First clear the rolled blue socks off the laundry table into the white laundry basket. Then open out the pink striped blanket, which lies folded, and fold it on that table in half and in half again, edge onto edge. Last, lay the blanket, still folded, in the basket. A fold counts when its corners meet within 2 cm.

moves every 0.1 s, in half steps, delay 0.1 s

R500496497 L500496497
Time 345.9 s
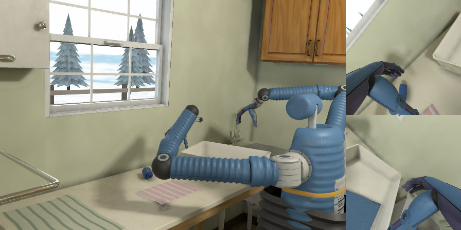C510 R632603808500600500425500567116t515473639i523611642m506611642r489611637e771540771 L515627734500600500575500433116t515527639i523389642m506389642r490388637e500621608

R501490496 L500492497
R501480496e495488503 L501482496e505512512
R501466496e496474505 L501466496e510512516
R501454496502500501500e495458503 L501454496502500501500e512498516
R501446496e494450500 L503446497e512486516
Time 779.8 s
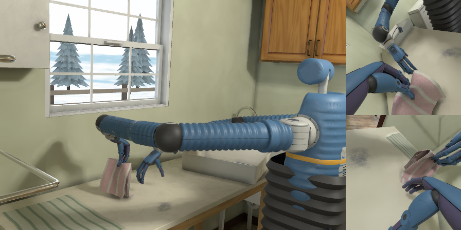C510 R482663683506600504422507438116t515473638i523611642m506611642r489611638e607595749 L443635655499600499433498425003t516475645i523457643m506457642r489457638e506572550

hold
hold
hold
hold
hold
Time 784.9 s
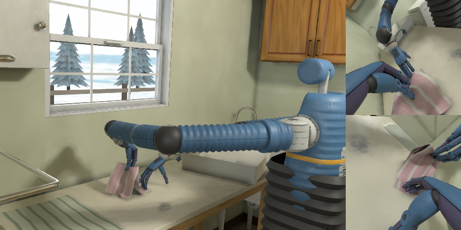C510 R488675691504600503415505448116t515473638i523611642m506609642r489611638e615604756 L452644665499600498433498425003t516475645i523457643m506457643r489457638e506576553

R539502528m499499501 L520518520
R536502529501502496500 L521518518
R527502521501502496500m499498501 L517512514
R516504512m500498501
Rm500498501
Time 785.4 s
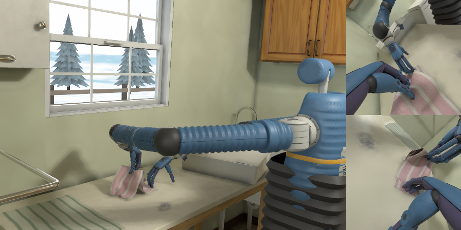C510 R496675698505600503414505450116t515473638i523611642m506610642r489611638e622604765 L457650670499600498433498425003t516475645i523457643m506457643r489457638e505578555

hold
L503496500
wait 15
Rm500497500
hold
hold
Rm500497501
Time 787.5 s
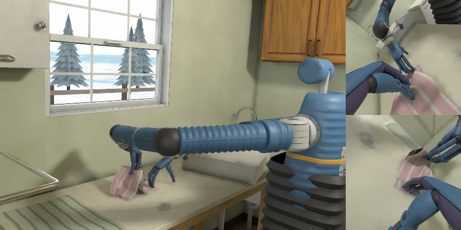C510 R497675698505600503414506450116t515473638i523611642m506611641r489611638e623604765 L457650670499600499433498425003t516475645i523457643m506457643r489457638e505578555

hold
Ri499500500
Rm500497502
hold
hold
hold
hold
hold
hold
hold
Rm500496501
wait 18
R516502512 L513504509500504500500
R529502525 L522512517500506500500e496504520
R535504533 L527516524500508500500
R536504534e520498520 L524514524500508500500
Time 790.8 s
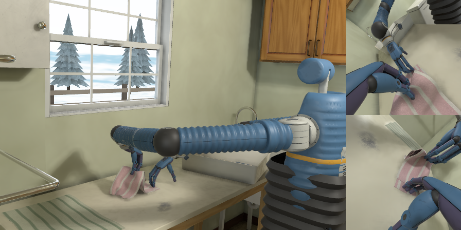C510 R499675701505600503414506450116t515473638i523611642m506611642r489611638e625604767 L459652672499600499432499427003t516475645i523457643m506457643r489457638e505578557

R535502533 L526518522500508500500
R536502534 L524520521500508500500
R536502534 L523522522500508500500
R540504537 L524522524500508500500
R541504538m499497501 L524522524500508500500
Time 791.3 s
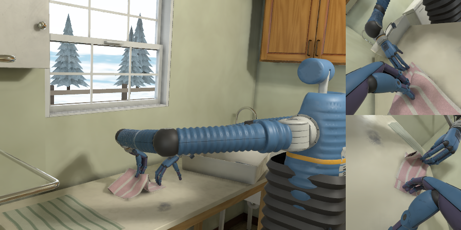C510 R507675709505600503414506450116t515473638i523611642m506611642r489611638e633604775 L465657678499600499426499432003t516475645i523457643m506457643r489457638e504581562

R543502539e529498522 L526522525500508500500e494512532
R540502540e529496522 L524524524500508500500
R538504538e524498518 L523524522502506501500
R536502534 L521522521502506501500
R535502533 L521522521500506500500
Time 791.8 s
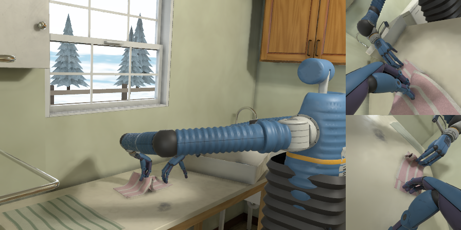C510 R516675719504600503414505450116t515473638i523611642m506612642r489611638e643603783 L470665685499600499422499437003t516475645i523457643m506457643r489457638e503583567

R533504532 L520520520
R532504530 L520518520500502500500
R532502527m500496502 L521518518
R530502526 L520518517500502500500
R520504517 L512510510
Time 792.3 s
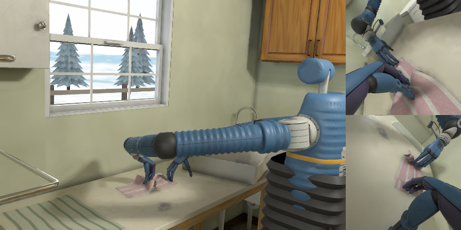C510 R523675726505600503414506450116t515473638i523611642m506612642r489611638e651603788 L475671690499600499420499440003t516474645i523457643m506457643r489457638e503587572

R510504506m500494501
hold
Rm500493501 L501496498
hold
hold
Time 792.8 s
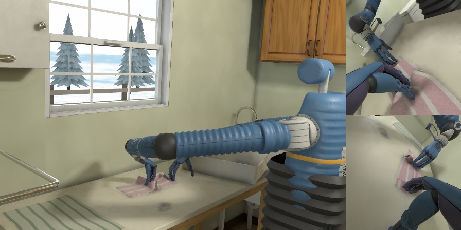C510 R525675728505600503414505450116t515473638i523611642m506612642r489611638e653603789 L476673691499600499420499441003t516475645i523457643m506457642r489457638e503588573

L503496500
Rm499493501
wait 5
Rm500494501
hold
hold
L503498500
L503500500t500487500i499503497m500498499r500492501
L503500500t499511501i502478502m501478502r499471502
Rm500494502 L502500501t499530498i501457501m500455502r500458501
